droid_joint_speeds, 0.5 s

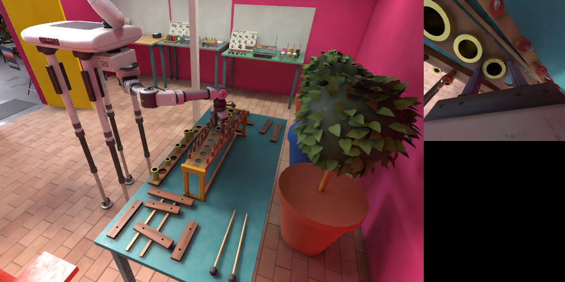R joints 42 97 -93 86 -83 88 -11, 811 14 227, -1 0 -100, 82 -57 0, 55. Torso joints 660. Base. Camera 1175 -1061 933, -29 76 -58, 93 36 1

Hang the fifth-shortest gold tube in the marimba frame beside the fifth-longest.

[0.18, 0.18, 0.20, 0.44, 0.18, 0.11, 0.29, 0.44, 0.000, 0.000, 0.000, 0.000]
